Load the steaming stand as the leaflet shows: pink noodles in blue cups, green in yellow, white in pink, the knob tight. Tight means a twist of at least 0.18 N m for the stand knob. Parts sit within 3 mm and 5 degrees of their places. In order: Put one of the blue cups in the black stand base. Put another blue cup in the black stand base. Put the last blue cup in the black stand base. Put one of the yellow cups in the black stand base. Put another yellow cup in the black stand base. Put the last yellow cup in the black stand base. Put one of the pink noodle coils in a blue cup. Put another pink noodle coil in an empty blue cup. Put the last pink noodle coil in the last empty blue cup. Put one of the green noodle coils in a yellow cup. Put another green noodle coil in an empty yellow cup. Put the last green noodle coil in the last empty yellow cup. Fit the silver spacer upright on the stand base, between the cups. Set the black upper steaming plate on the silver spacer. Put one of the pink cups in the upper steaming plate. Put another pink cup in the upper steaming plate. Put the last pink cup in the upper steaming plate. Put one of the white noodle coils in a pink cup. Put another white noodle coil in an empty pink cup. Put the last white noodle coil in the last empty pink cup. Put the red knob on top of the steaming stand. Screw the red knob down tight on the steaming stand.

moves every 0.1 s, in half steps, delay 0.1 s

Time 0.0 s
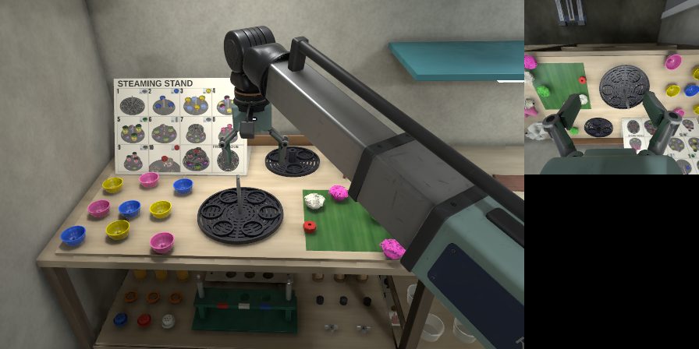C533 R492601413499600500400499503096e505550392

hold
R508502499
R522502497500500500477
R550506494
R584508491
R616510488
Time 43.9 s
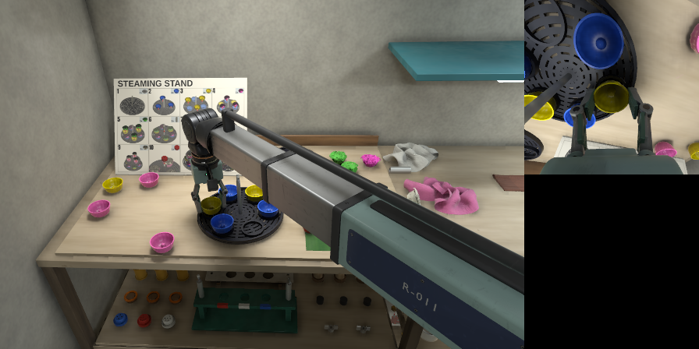C533 R461653447499600499405499468052e476595427

hold
R500502500500502500515
R500502500
hold
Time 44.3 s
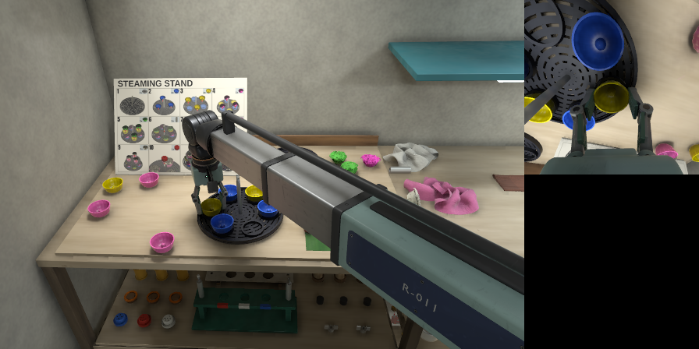C533 R461654447499600499405499468052e476596426

hold
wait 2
R500498500
R500488500
R498472500500498500505
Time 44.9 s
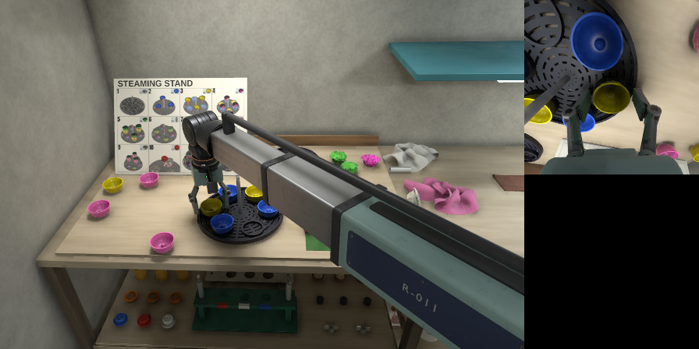C533 R461654447499600499405499469068e476596426

R489450506502498500500
R474432512502496500500
R442428527506492501500
R411436540509488503500
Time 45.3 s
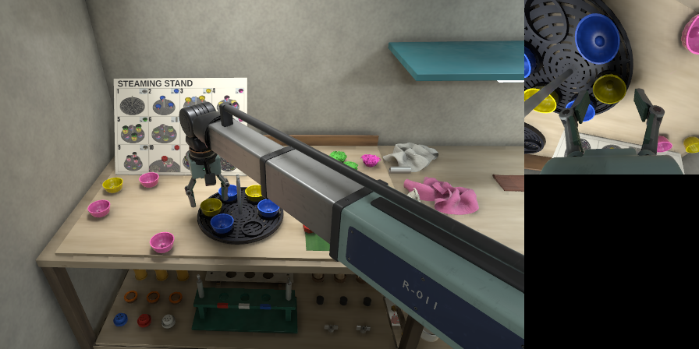C533 R459647447499600500405499468073e474590427

R381456553513484504500
R365476557513480506500
R358492561515480508500
R356502561515480508500
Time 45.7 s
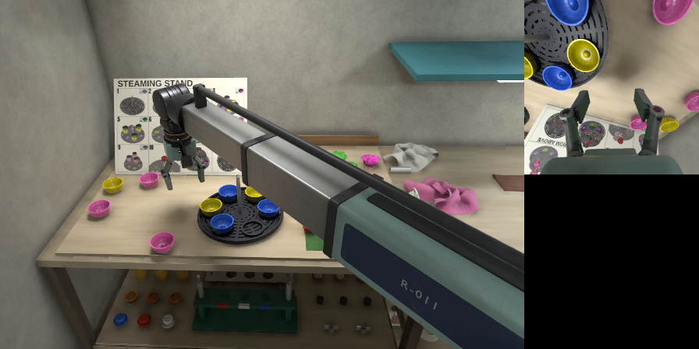C533 R442638455497600506408500460073e459582432

R354508561515480508500
R352512562513478508500
R354516563514478510500
R360520562514478510500
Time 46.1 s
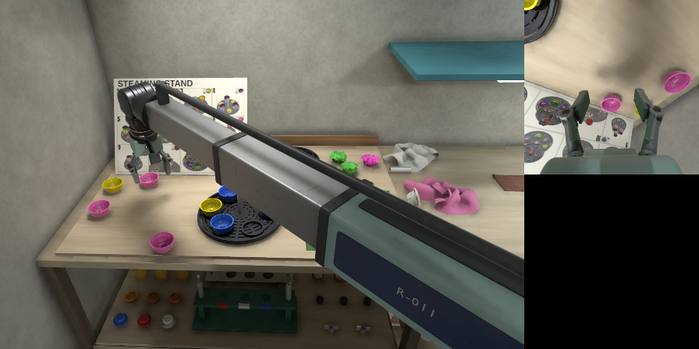C533 R417639465492599513414500449073e438584439

R369524559514480510500
R381530553513482508500
R399536542511484508500
R422538530507488507500
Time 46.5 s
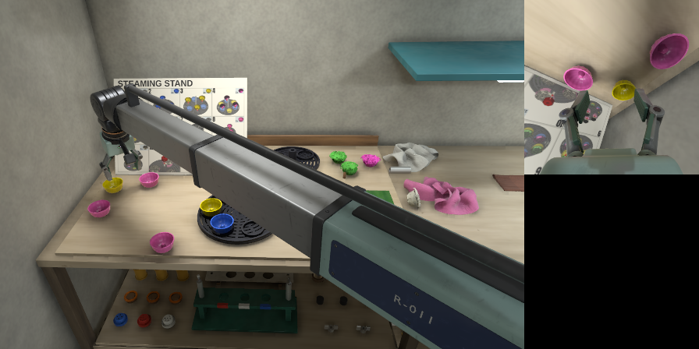C533 R394643475485597519421500439073e420588446

R452536518505492505500
R477528510
R492520503
hold
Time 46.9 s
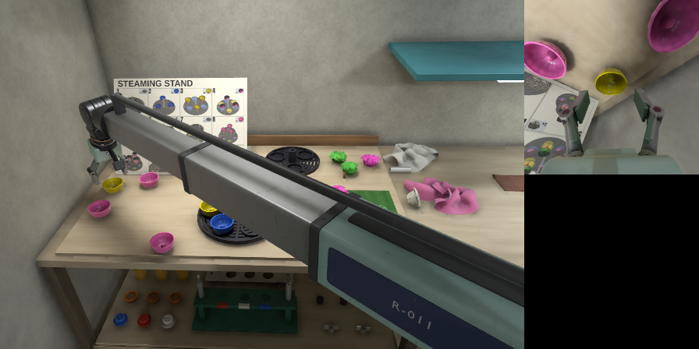C533 R384649479481596522425500434073e412594449

R500502500
hold
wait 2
R500504500
R502510500
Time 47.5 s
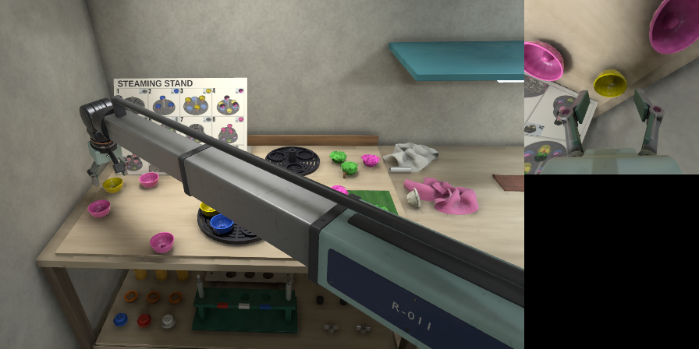C533 R384650479480596522425500434073e412595449

R502518500
R504522497
R502522498
R502518498
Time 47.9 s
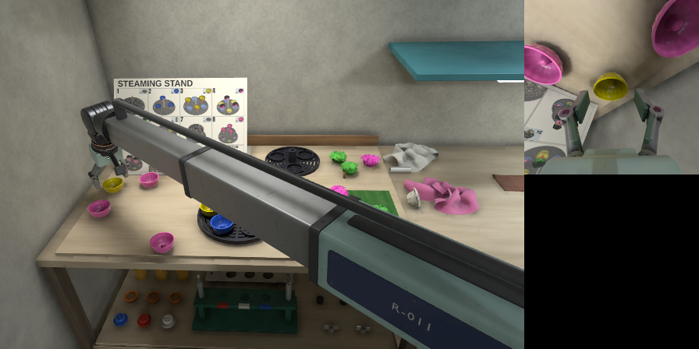C533 R384652479480596522425500434072e413597449

R500514500
R500512500500500500476
hold
hold
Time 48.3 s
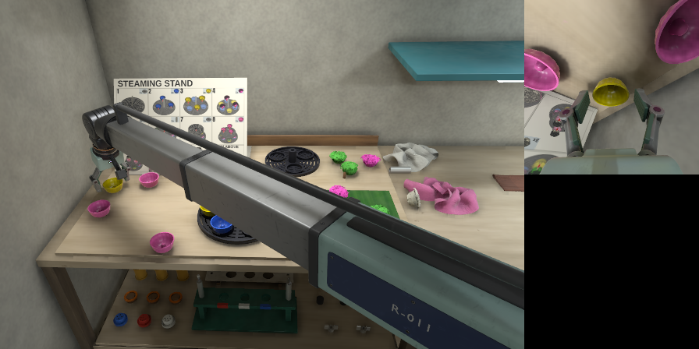C533 R384655479480596522425500434073e413600449

hold
hold
hold
R500500500
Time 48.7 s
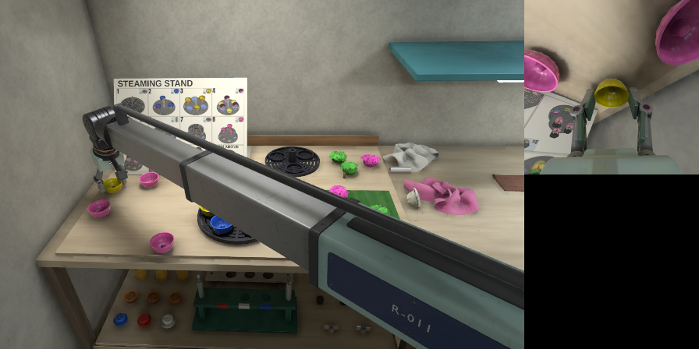C533 R384655479480596522425500434052e413600449

R501490496
R504478489
R517462465500494500500
R531454439500488500500
R553452409500476500500
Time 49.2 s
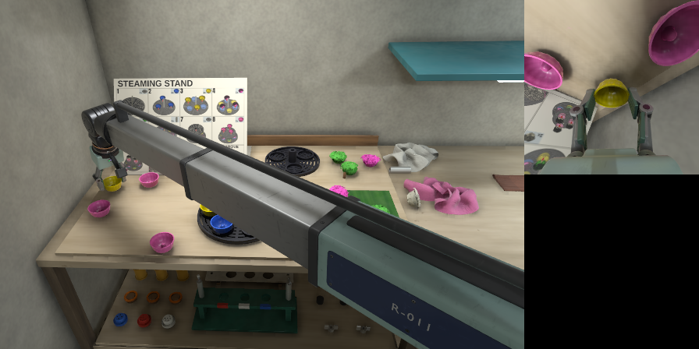C533 R385652476480596522426500433052e414597447

R570454392500468500500
R587460383500462500500
R599466383500460500500
R608470390500458500500
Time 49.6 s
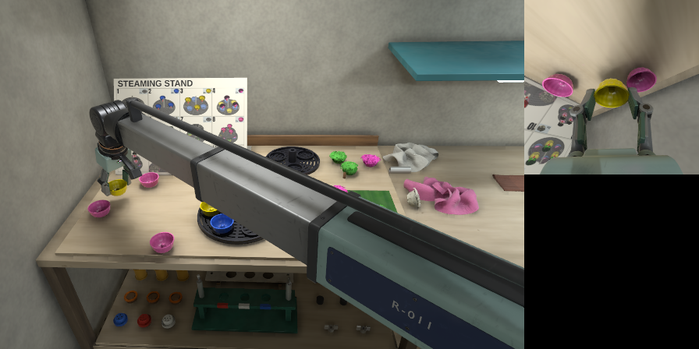C533 R398644458476595518439500421052e427590432

R616470399498458500500
R622474410498458500500
R627478418498456498500
R632480425500456498500
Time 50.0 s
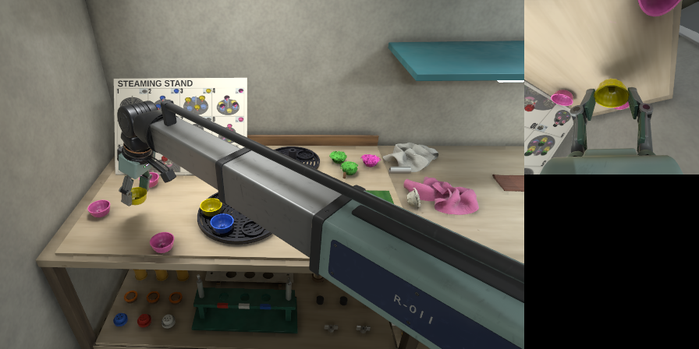C533 R417639441472595511460500408052e448586418

R637480430500456500500
R643484443500456500500
R645488453500456500500
R646494465500456498500
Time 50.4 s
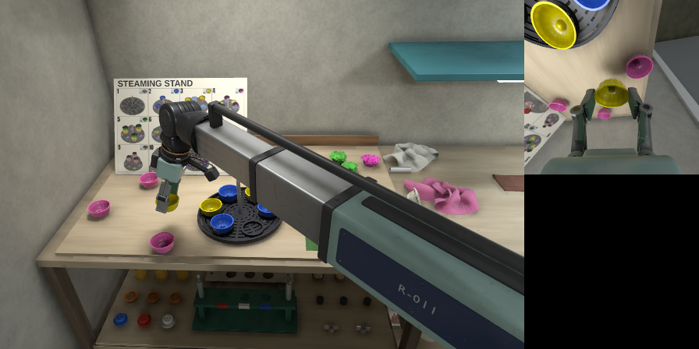C533 R441636430470595504485500401052e471583409

R648500473500456498500
R649508485500456498500
R649516493498456500500
R640528504498460500500
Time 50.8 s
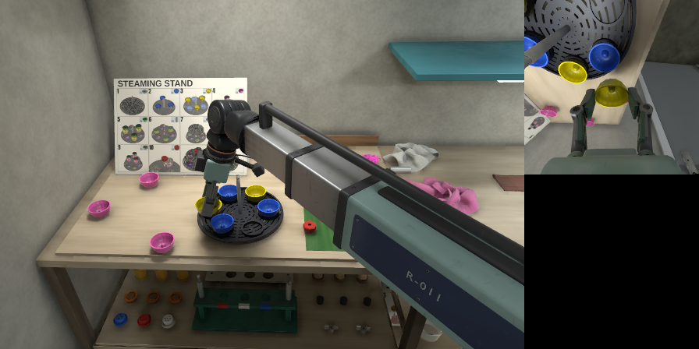C533 R466636426471596497511500401052e494582407

R623538511500464500500
R591552514500476498500
R561562513500486498500
R531556507500494498500
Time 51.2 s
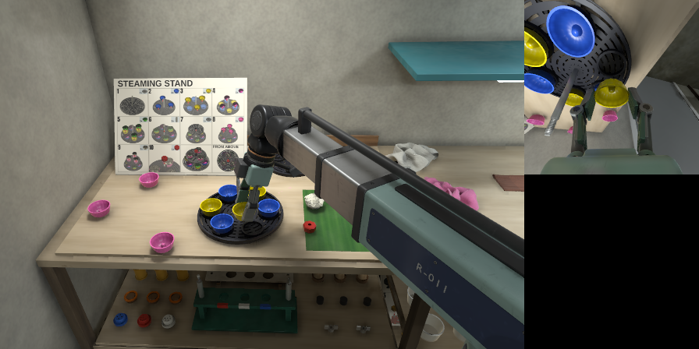C533 R486643428471595490530499405052e512588410

R515542504
R504524501
hold
hold
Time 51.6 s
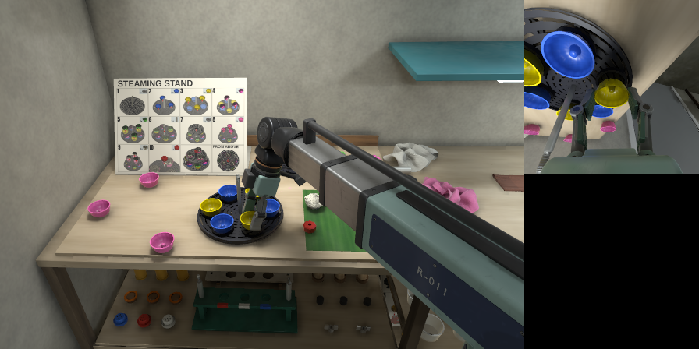C533 R489650428472595490532499405052e516594412

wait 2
R500504500
R500508498
R500512500
R500514500
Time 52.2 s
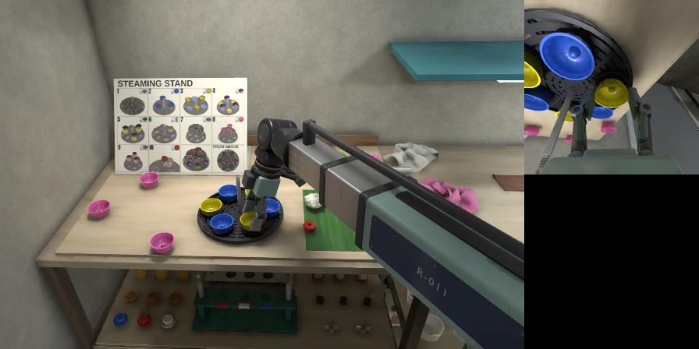C533 R489651429472596490532499405052e515595412

R500512500
R500508500
R500504500
hold
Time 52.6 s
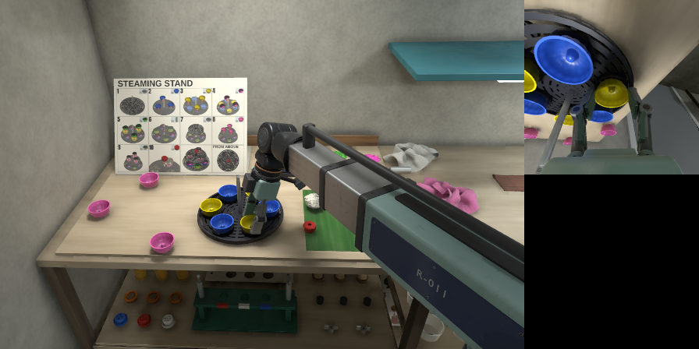C533 R489653428472596490532499405052e515597412

hold
R500500500500500500515
hold
hold
hold
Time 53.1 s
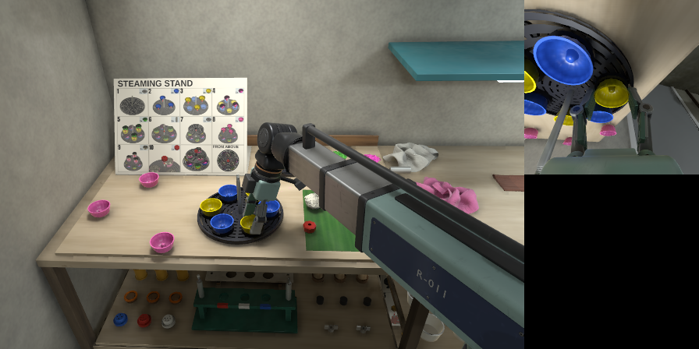C533 R489653428472596490532499405056e515597412

R500498500
R500490500
R504476501
R515458508502500498500
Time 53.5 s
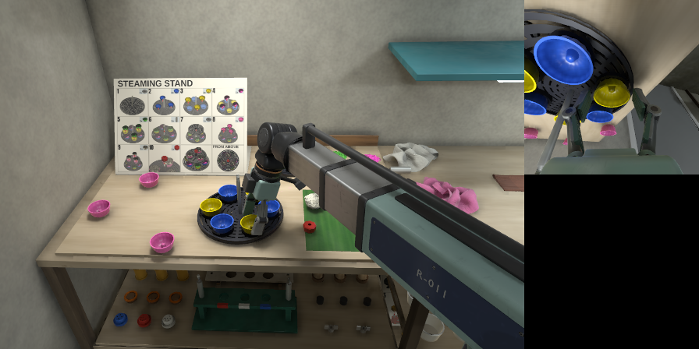C533 R489652428472596490532499405067e515597412

R531444515501498496494
R560444533503498491500
R587450549504498489500
R611466564506498485500
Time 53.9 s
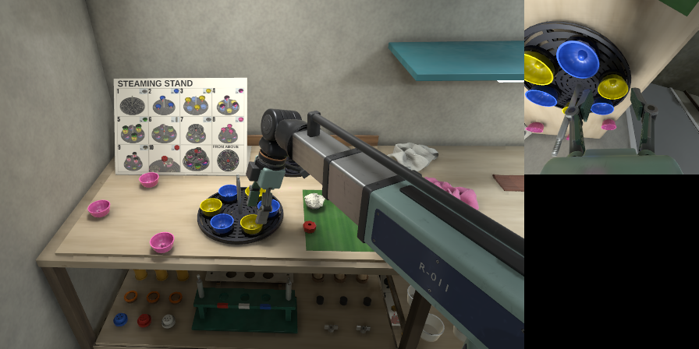C533 R493644431474596491532500405061e518589413

R625478572505498483500
R631490573505498483500
R633498572505498481500
R633504574505498481500
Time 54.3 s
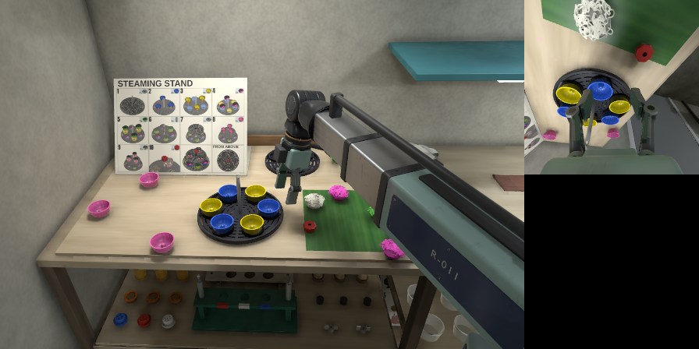C533 R513640442483598494533500406061e531584422

R631508575507496481500
R624514570507496483500
R610520560505498483500
R588528547504498485500
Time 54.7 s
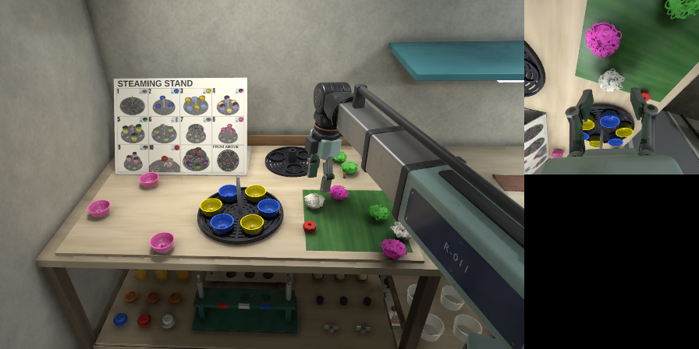C533 R535641455493600497535500406061e544584432

R564534537504498489500
R540534522
R520528511
hold
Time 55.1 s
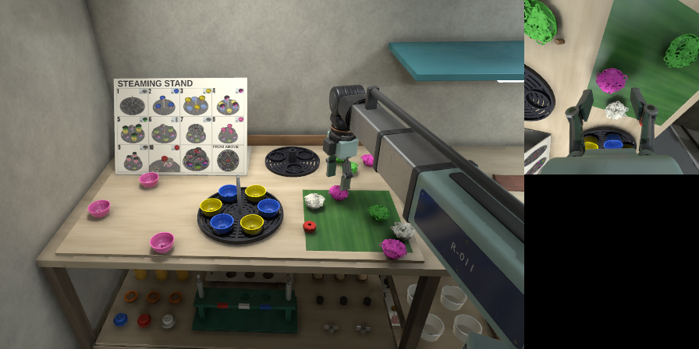C533 R547646462499600499536499407061e552589437

hold
R500504500
hold
hold
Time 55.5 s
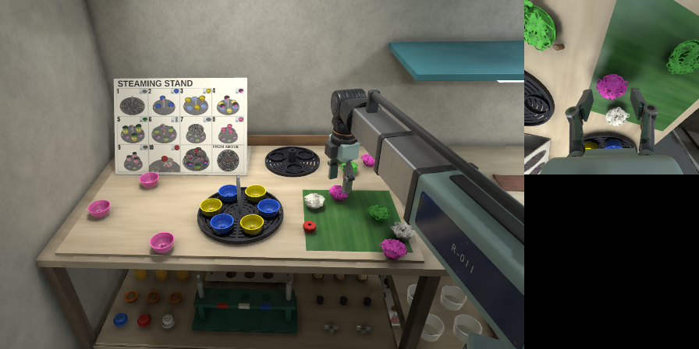C533 R548648462500600500536500407061e553590438

hold
R500504498
R502508498
R502516498
R502520500
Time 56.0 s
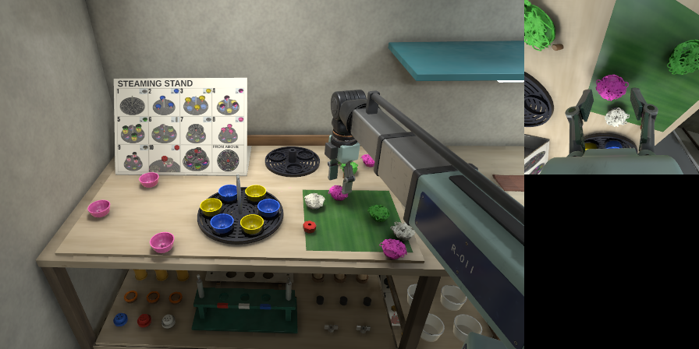C533 R548649462500600500536500407061e552591437

R502522500
R500520500
R500514500
R500510500500500498475
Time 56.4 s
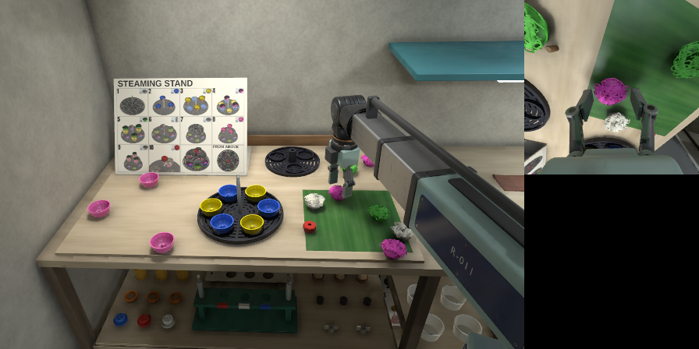C533 R549652462500600500536500407061e553594437

hold
hold
hold
R500498500
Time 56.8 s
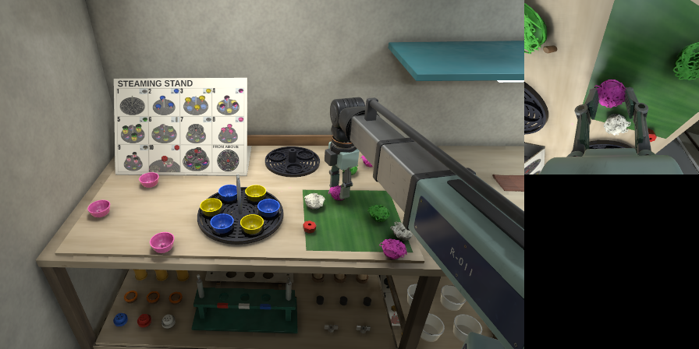C533 R549653462501600499536499407042e552595437

R500488500
R496472499
R479452497
R455440497
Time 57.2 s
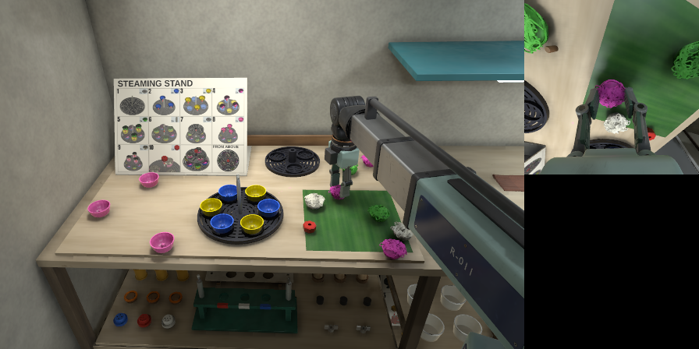C533 R549652462501600499536499407041e552594437

R415440499500502500500
R381452502
R355464504
R345478506500502502500
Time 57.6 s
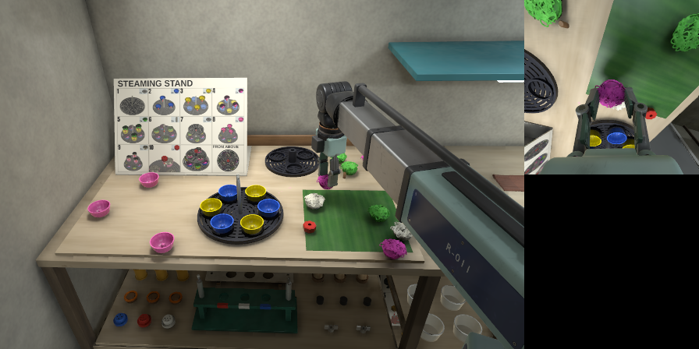C533 R537642462501600500535499406041e542585437

R339486505500504502500
R337490503
R334496502
R336502501500502500500
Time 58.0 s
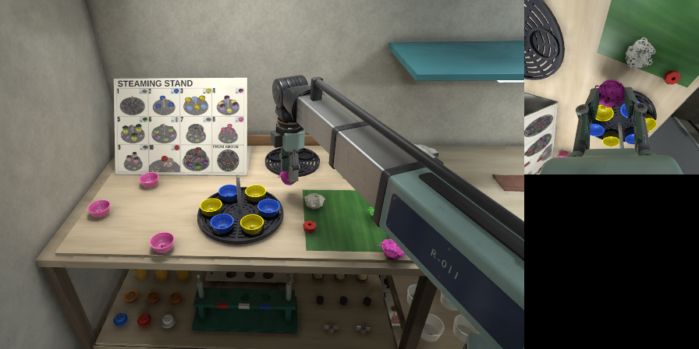C533 R510639462501600500534499406040e519583439

R346510500
R360516499500504502500
R385524500
R411528502
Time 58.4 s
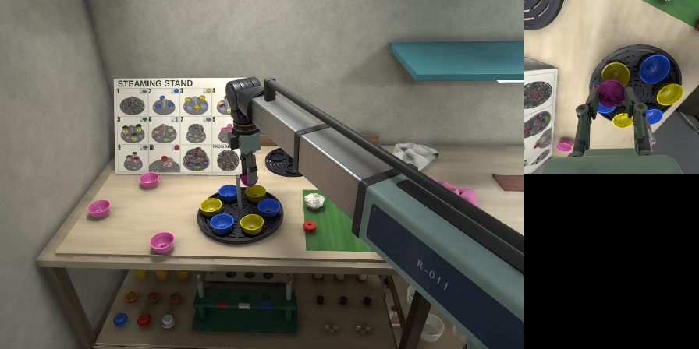C533 R484640462501600500533499405040e495584440

R444530503
R470528501
R490518500
hold
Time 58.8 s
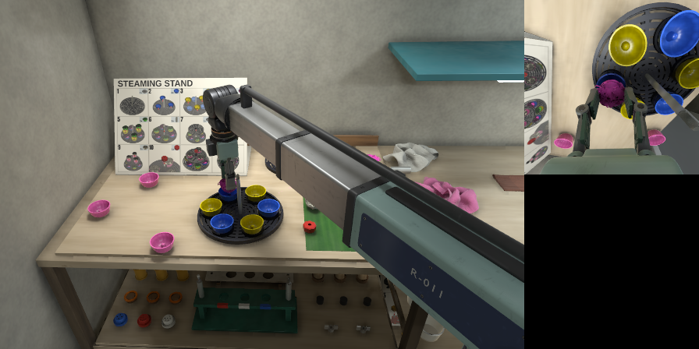C533 R472645462500600500532500405040e484588441

R500502500
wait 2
R500502500
R502504502
R502508502
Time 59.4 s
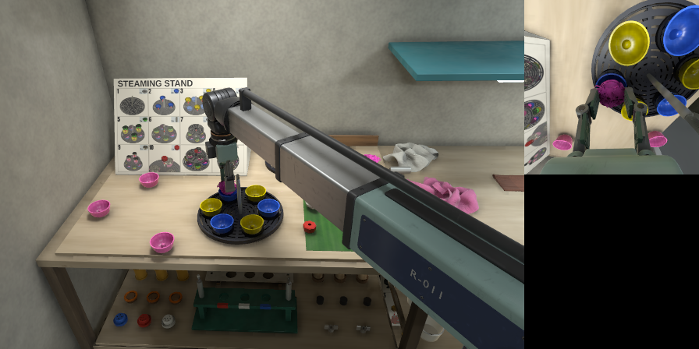C533 R471646462500600500532500405041e484589441

R502510502
R500510500
R500510500
R500510500
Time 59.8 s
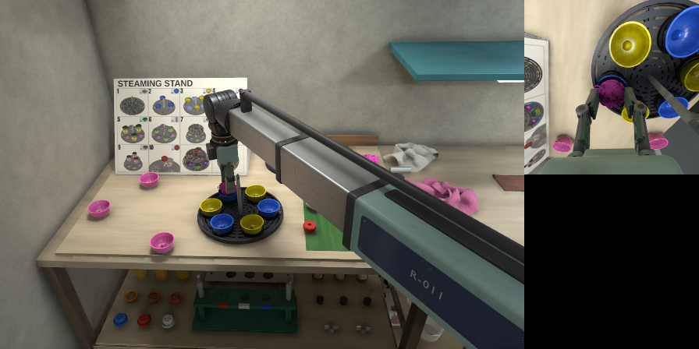C533 R472647463500600500532500405041e485590441

R500510500
R500510500
R500508500
R500508500
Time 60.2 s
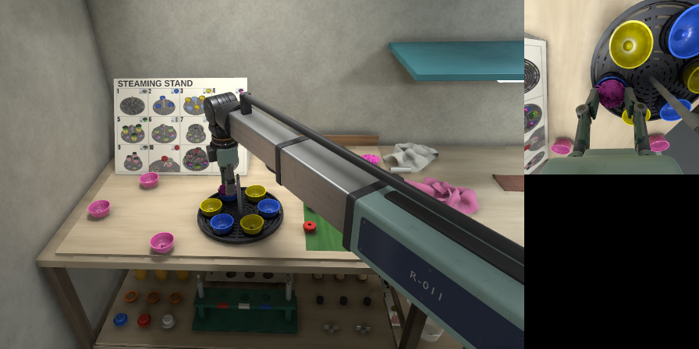C533 R472649463500600500532500405040e485592441

hold
R500500500
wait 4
R500500500500500500515
R500500500500500500513
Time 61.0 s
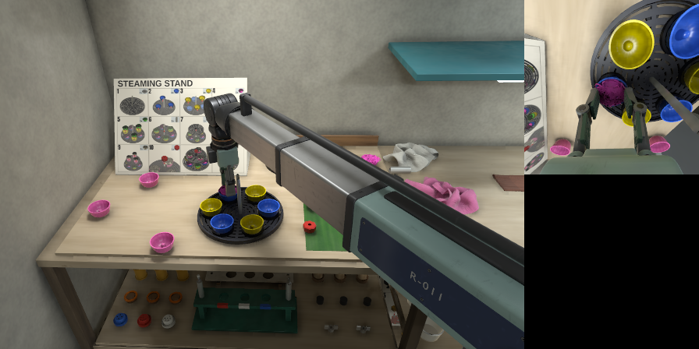C533 R472650463500600500532500405040e485592441

hold
hold
hold
R502490502
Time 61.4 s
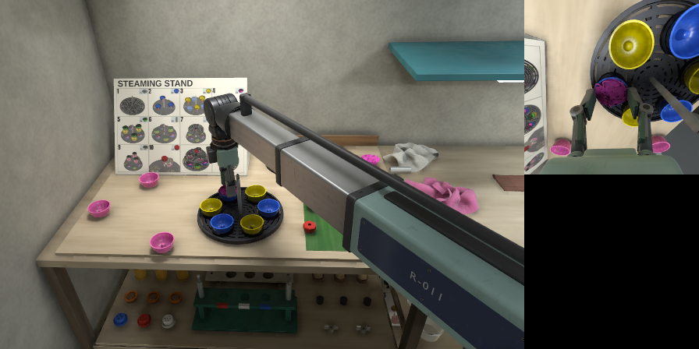C533 R472650463500600500532500405053e484592441

R509480503500500500509
R535468505
R566464508500502500500
R603464508
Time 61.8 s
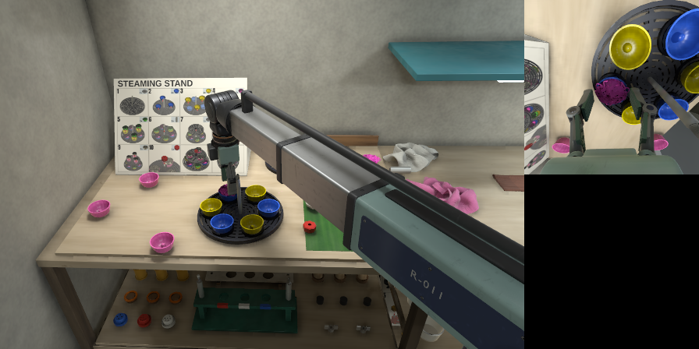C533 R473647463500600500532500405062e486590441

R630466504500504500500
R649476493500504500500
R657484482500504500500
R657492469500506500500
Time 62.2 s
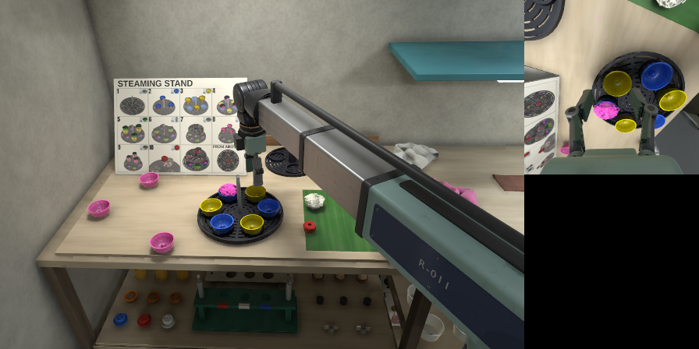C533 R493641464500600500530500405062e504585441

R658494459
R652498446500506498500
R648500436
R642502425500506498500
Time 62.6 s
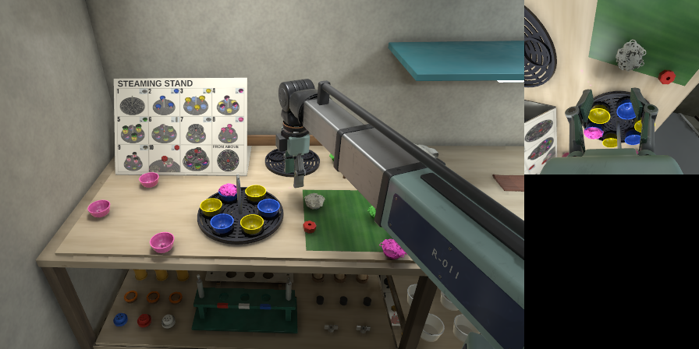C533 R520640458499600500527500404062e528584434

R641504419
R633506408500506500500
R624510398500506500500
R610510386
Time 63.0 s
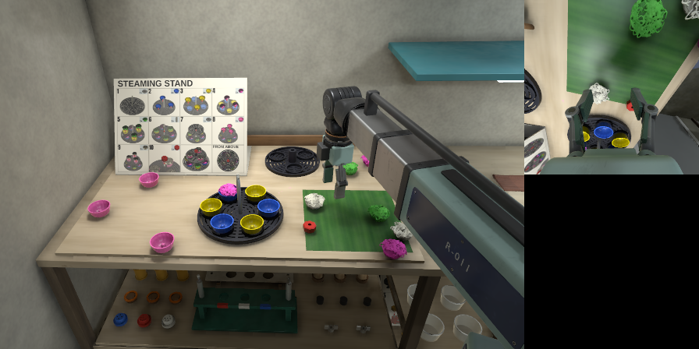C533 R544641445500600500524500403062e549584420

R600512377500504498500
R586514375500506498500
R574518379
R556522394
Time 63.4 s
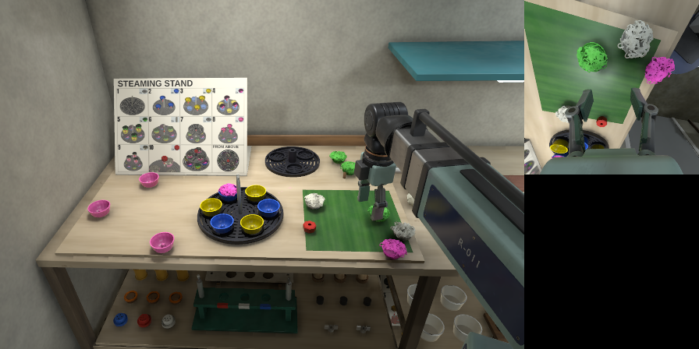C533 R562643425499600500521500402062e565586400

R541524411500502498500
R525524437
R511524464
R504518485498502500500
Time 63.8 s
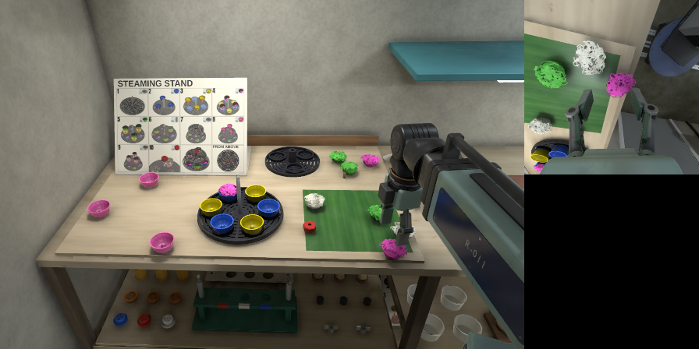C533 R570646409500600500520500402062e571589384

hold
hold
R500500500500500500500
hold
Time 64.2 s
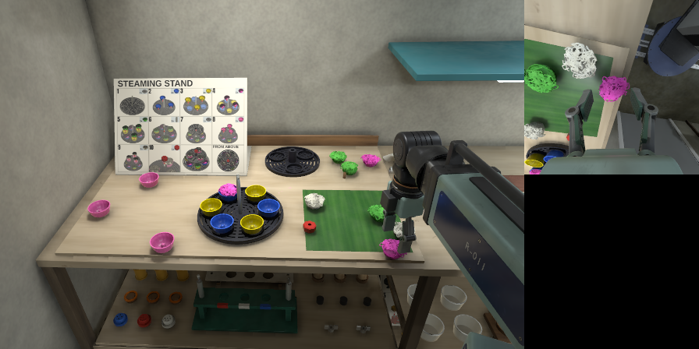C533 R570649407500600500519500402062e572591382

hold
R498504498
R497510496
R497516494
R497520496
R498520498
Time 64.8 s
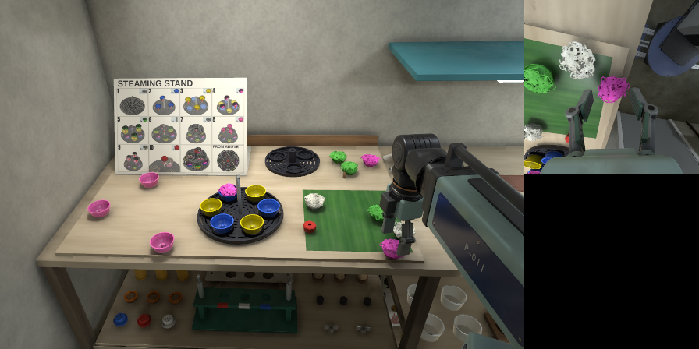C533 R570650406500600500519500402062e571592382

R498518500
R500514500
R500510500500500500475
hold
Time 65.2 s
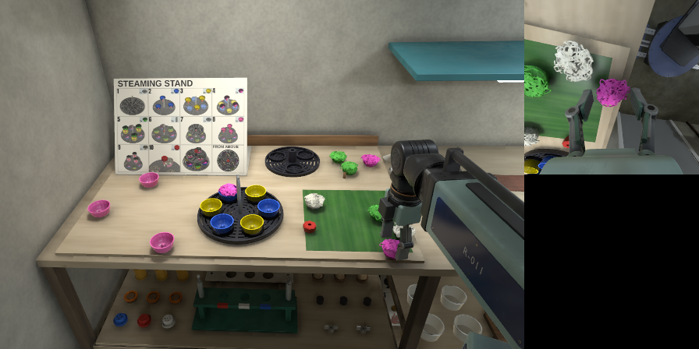C533 R570653406500600500519500402062e571594381

hold
hold
hold
hold
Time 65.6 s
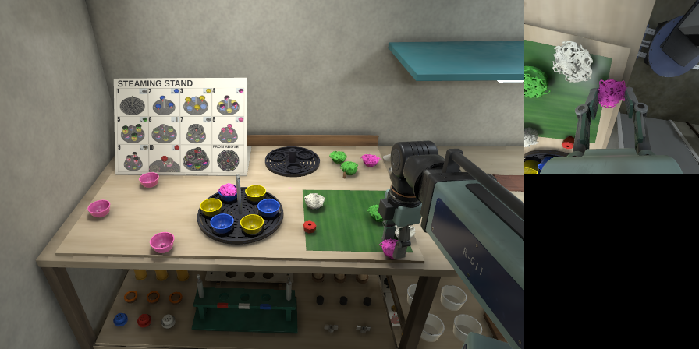C533 R570654406500600500519500402041e571595381

R500498500
R498488500
R490476502
R467462507500502500500
R437454514500506500500
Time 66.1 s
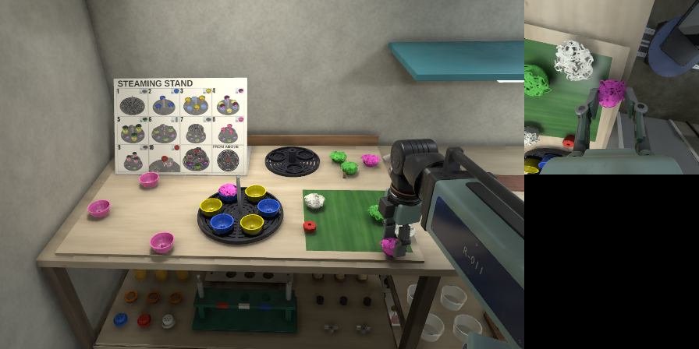C533 R569652406500600500519500402041e571593382

R402454523500510500500
R375460530500514500500
R358466534500516500500
R352472537500516502500
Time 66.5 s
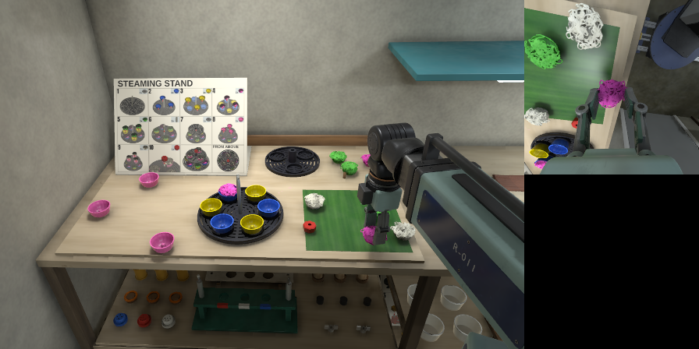C533 R555645410501600500514500401041e559588385

R348476536500516502500
R347480532498518502500
R345482532498518502500
R347484534500518502500
